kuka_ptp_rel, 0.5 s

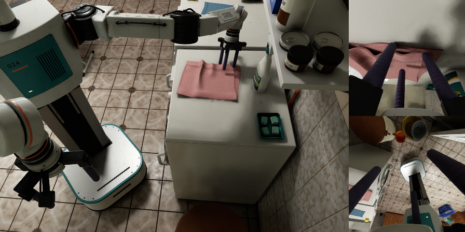R joints 146 19 43 91 117 91 -9, 590 -97 1212, 0 0 -100, 41 -91 0, 116. L joints 93 37 -67 69 -129 108 8, 346 770 873, 19 -32 -93, 56 81 -17, 69. Torso joints 784. Camera 951 -16 1789, -48 33 -81, 64 77 -5

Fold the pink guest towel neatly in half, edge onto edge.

R: PTP_REL {A1 0.05, A2 0.08, A3 -0.02, A4 0.09, A5 -0.01, A6 -0.03, A7 0.02}
L: PTP_REL {A1 0.15, A2 -0.30, A3 -0.15, A4 0.72, A5 0.66, A6 -0.38, A7 0.06}
L: GRIP(71.3)
